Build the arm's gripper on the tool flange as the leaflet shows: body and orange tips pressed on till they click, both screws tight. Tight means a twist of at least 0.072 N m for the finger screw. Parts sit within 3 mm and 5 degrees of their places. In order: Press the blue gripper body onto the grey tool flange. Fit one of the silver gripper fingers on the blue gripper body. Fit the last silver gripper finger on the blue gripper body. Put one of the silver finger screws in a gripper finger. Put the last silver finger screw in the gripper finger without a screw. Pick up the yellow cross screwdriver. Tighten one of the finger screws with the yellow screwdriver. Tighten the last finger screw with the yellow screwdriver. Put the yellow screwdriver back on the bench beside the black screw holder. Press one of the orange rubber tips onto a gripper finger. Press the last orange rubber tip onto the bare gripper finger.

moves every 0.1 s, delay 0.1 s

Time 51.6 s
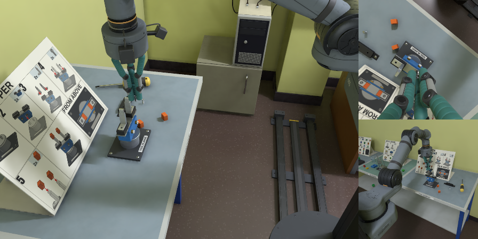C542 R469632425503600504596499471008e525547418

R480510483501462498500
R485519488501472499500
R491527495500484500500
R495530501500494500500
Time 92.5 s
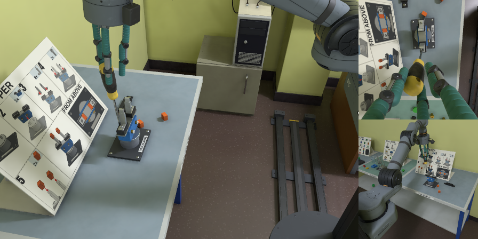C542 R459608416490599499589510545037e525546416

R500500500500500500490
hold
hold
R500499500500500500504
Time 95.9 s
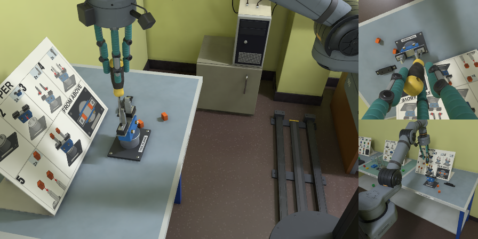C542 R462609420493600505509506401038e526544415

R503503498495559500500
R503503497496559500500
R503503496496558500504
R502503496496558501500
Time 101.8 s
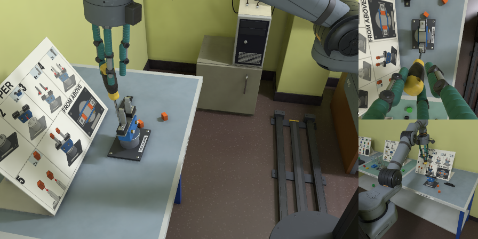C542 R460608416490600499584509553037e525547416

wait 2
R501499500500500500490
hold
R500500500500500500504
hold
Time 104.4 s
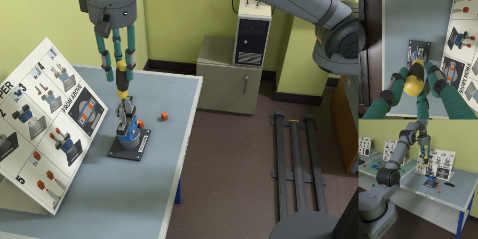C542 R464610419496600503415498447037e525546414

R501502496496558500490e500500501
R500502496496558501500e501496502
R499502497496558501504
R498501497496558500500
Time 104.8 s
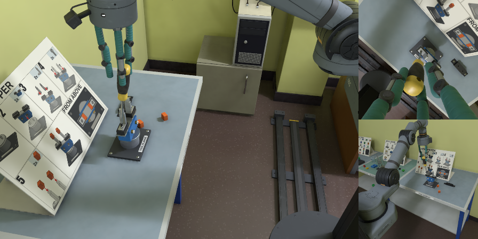C542 R464610417496600500405497532037e525545413

R497501496496559500500
R497499496497555500490
R499497497498534500500
R500495499499508500500
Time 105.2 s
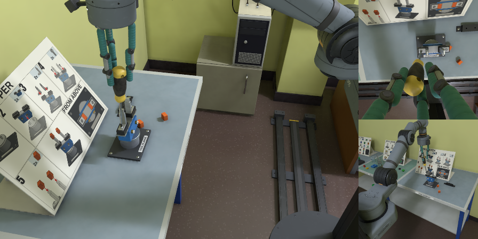C542 R463610416495600498459500591037e525546412

R502495501501477500504
R503498504503453500500
R503500504503443500500
R502500504503442499500
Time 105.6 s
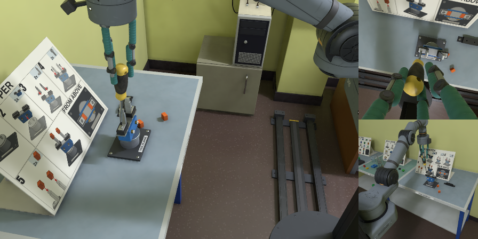C542 R464608416496600499424498565037e525546413

R502500504504442499490
R501501504504442500500
R500500504503442500504
R498499505503441500500
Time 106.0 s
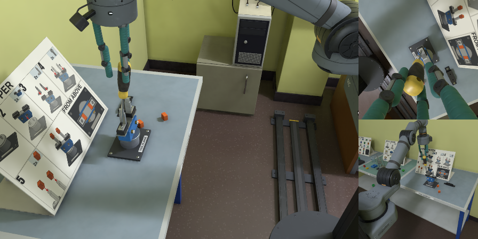C542 R465609418497600502401497483037e525546414

R497500505504441499500
R496500505504442499490
R496500502504442500500
R496500501504442500504
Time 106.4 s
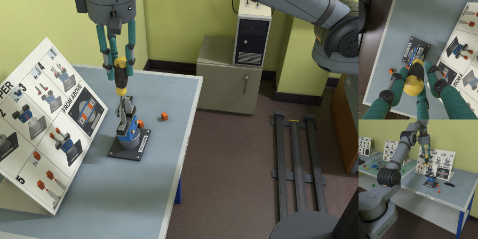C542 R463608420495600504451501413037e524547415

R496499500503442500500
R496499500503441499500
R496500499504441499490
R496500497504442500500
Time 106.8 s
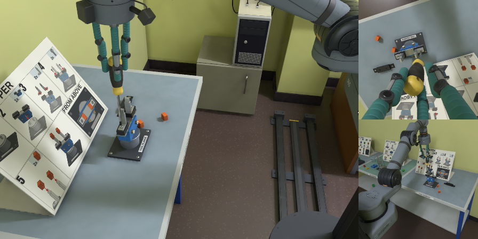C542 R461608420493600503537506407037e525547416

R497499496504442500500
R498499497504442500504
R498500496504442499500
R498500495504441499500
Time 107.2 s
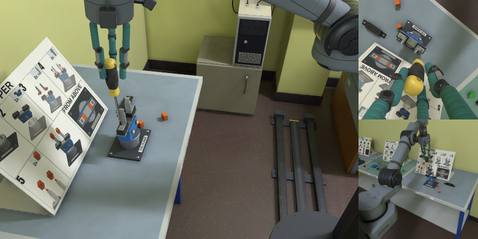C542 R460608419490600502595510470037e525546416

R500500494504441500500
R502500495503446500490
R502499498502467500504
R500499500501488500500
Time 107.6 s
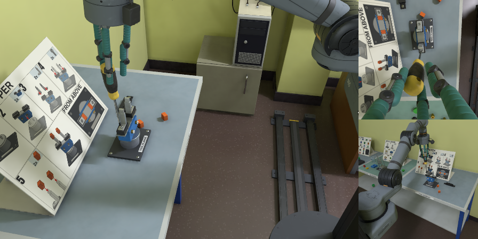C542 R460608417491600499587509549037e525547416

R500500500500498500490
hold
R500500500500500500504
hold
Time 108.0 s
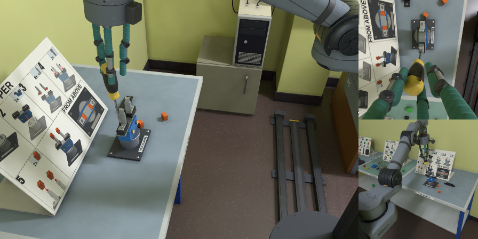C542 R460608417491600499585509553037e525547416

hold
hold
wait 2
R500499500
R500499500500500500490
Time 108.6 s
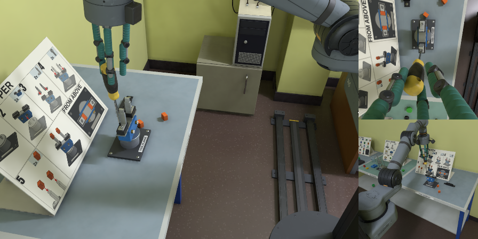C542 R460608416491600499584509553037e524547416

hold
R500500500500500500504
hold
hold
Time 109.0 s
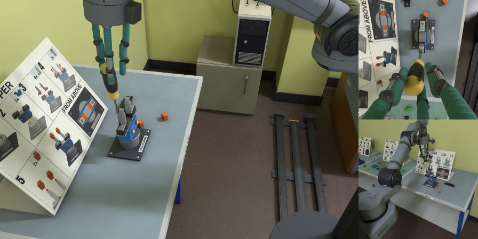C542 R460608416491600499584509553037e524547416

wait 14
R501501500
R502502501500504499500
R501504503499525499500
R499506504497547500500e500501503
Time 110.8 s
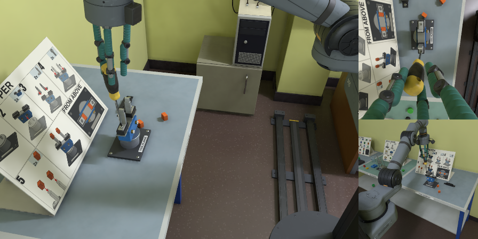C542 R460609417492600499588508547037e524547416

R500505504496557500490e501500503
R501503504496558500500e501500501
R502503503496558499504
R502503502497558499500
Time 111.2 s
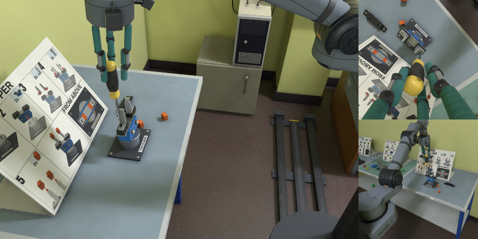C542 R460610419491600501593509464037e525547417

R503503502496559500500
R504503501496559500500
R504503501496558500490
R503503500496558499500
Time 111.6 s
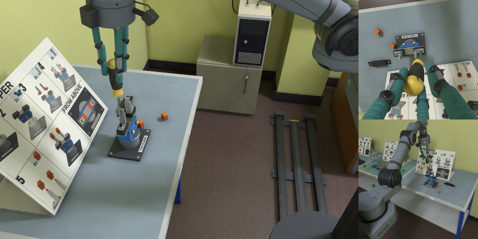C542 R462610420492600504531506405037e525546416

R503503499496558500500e498504502
R504503498496559500504
R503503498496558501500
R502503497496558500500
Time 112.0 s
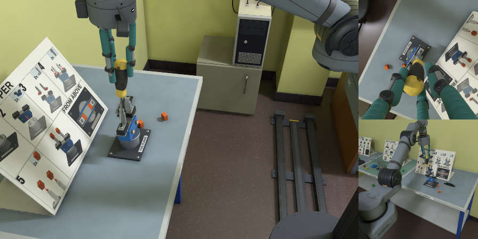C542 R463610420495600504446500416037e525547415

R501503496496558500500
R501503496496559500500
R500503496496559501490
R499502497496558500500
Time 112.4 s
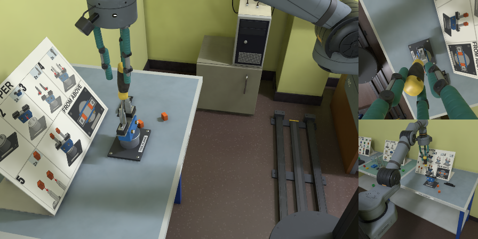C542 R464610418497600501401497489037e524547415

R498502496496558500500
R498502496497559500504
R498501497497559500500
R497499498497554500500
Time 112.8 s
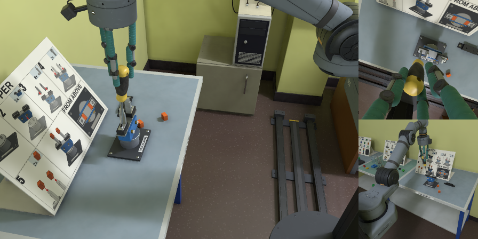C542 R464610416496600498429498570037e525546413

R498497499498534500500
R500494499500508500500
R502495501502477500490
R503498502503453500504
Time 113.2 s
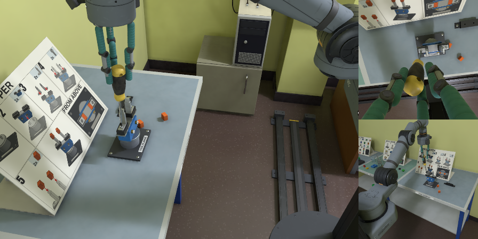C542 R463608416495600498457500590037e524546412

R502501503503443499500
R502501504503442499500
R502501503503442500500
R501499504503441500490
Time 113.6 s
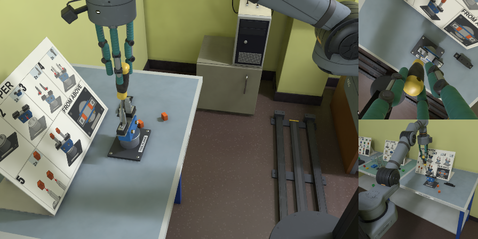C542 R464609418497600500404497527037e524547414

R499499504503441500504
R498500504503442499500
R498500504504442499500
R498500503504442500490
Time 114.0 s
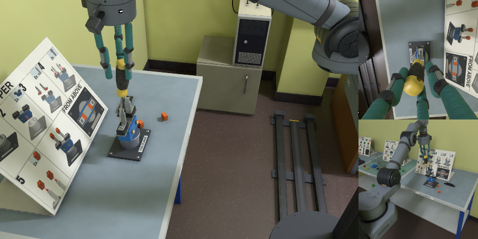C542 R464609419497600502418499442037e524548415

R498499502503442500500
R497499500503442499504
R495500500503441499500
R495501499503441500500
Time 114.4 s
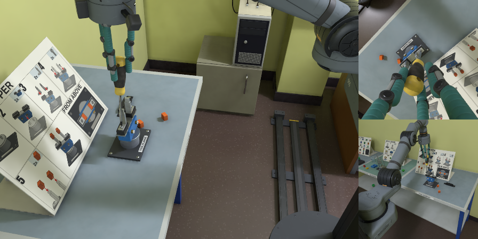C542 R462608420494600503493503400037e524547415

R497500498503442500500
R498498498504442500500
R497499497504441500490
R497501496504441500500
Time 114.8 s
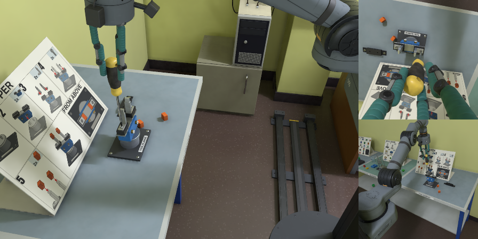C542 R461608419492600502573508432037e524547415

R499501496503442499504
R500499497503442499500
R500500496504442500500
R501500496504445500500
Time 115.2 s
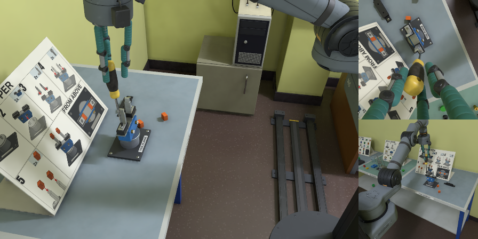C542 R460608418492600500599508514037e524548416

R502499498502466500500
hold
R500500500500498500500
R500500500500500500490
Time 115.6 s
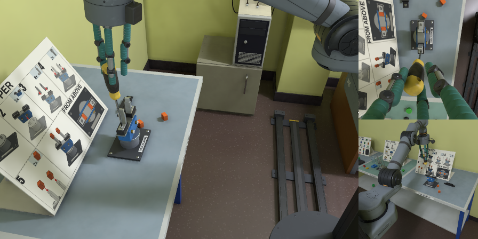C542 R461608417492600499585508552037e524547416

hold
R500499500500500500504
hold
R500500500
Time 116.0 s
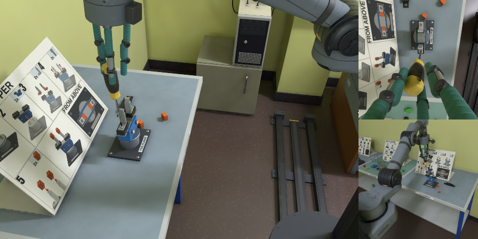C542 R461608417492600499585508553037e524547416

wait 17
R500501500
R499503500500504500500
R499505502499525500500
R499505503497547500500e502500503
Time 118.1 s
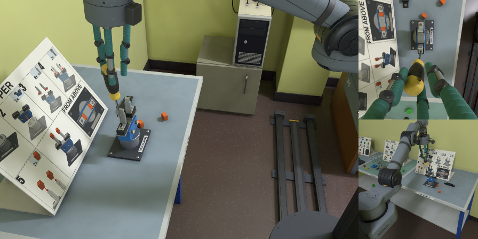C542 R460609417492600499586507551037e524548416

R501503504496556500500e502500504
R502503504496558500490e501500502
R502503503496558500504
R502503503496558499500
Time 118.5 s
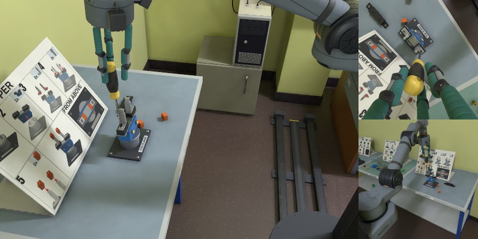C542 R460610418491600501596509475037e525547416

R503503502496559499500
R503503501496559500500
R504503500496558500500
R504503500496558500500
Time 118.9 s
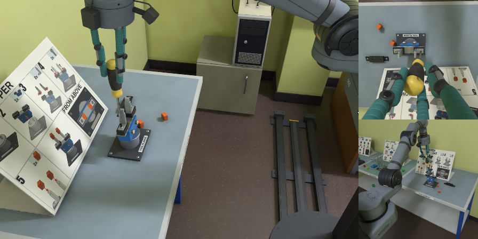C542 R461610420492600504541507409037e525547415

R503503499496559500500
R503503498496559500500e498504502
R502503498496558500500
R502504498495558501500
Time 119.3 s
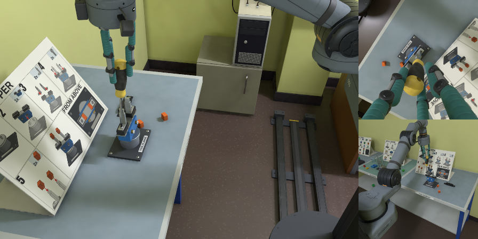C542 R463610419495600504455502410037e524547415

R501504497496559501500
R500504496496559500490
R499504496496558500504
R499503496496558500500
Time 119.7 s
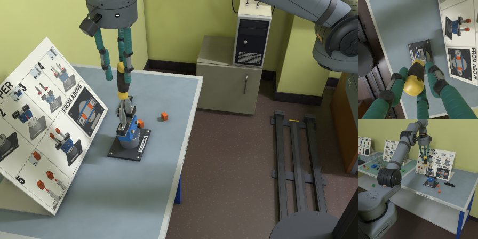C542 R464610418497600502403497478037e524547415

R498503496496559500500
R497503497496559500500
R497502497497558500500
R497501497497554500500e502499500
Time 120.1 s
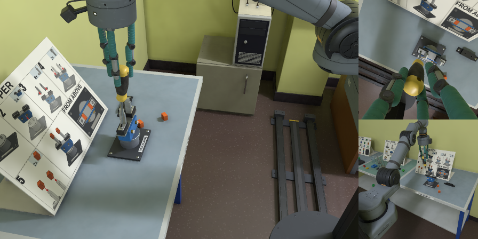C542 R464610417496600499421498562037e524547414

R498498499498534500500
R500496501499508500500
R502496501501478500500
R503498501503454500500
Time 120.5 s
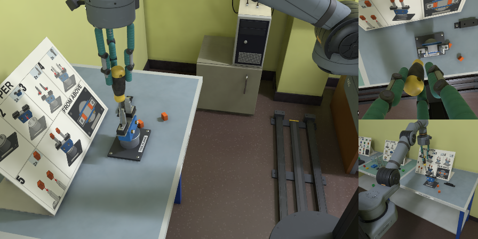C542 R463609416495600498460500592037e524547414

R502500502503443500500
R501500503503441499500
R501500504503442499500
R501500504503442500500
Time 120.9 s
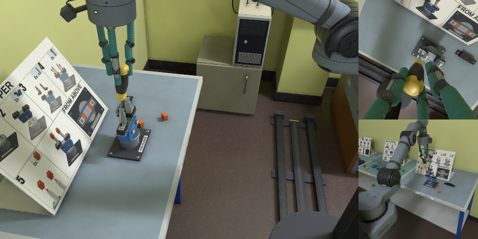C542 R464609417497600500407497537037e524548415

R500499504504441500500
R499499504504441500500
R498500503503442499500
R498500503503442499500
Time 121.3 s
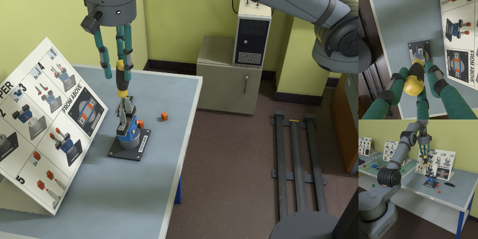C542 R464609419496600502408497461037e524547415

R497500502503442500500
R497499501503442500500
R496499500504442500500
R495499500504441500500
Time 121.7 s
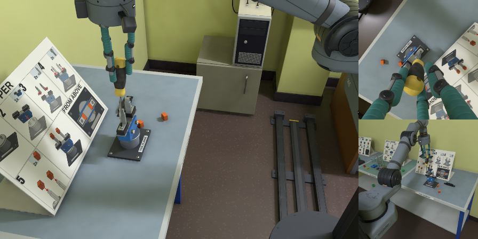C542 R462609420495600503482502402037e524547415

R496500499504441499500
R497500498503442499500
R498500497503442500500
R498499497504442500500
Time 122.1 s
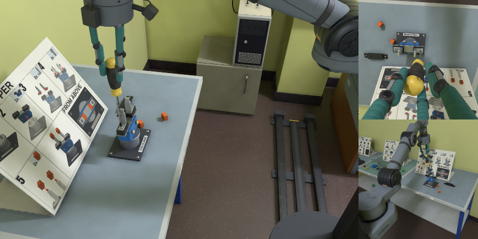C542 R461609419493600502565507424037e523548415

R499499497504442500500
R500500495504441499500
R501500495503441499500
R501500496503446500500
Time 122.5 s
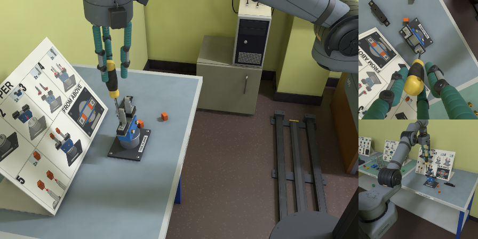C542 R460608418491600501600509503037e524548415

R501500498502467500500
R501500499501488500500
hold
hold
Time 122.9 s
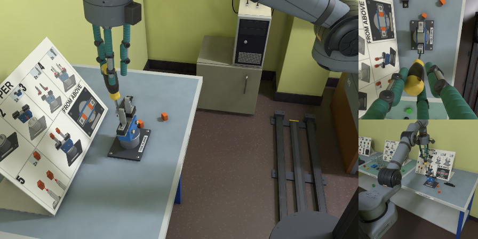C542 R461609417492600499585507553037e524548415

R500499501
hold
hold
hold
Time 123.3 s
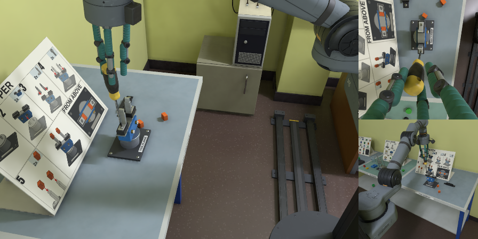C542 R460609417492600499585507553037e524548415

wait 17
R500502500
R500504500499504500500
R500505501498524500500
R500506503497545500500e502499504
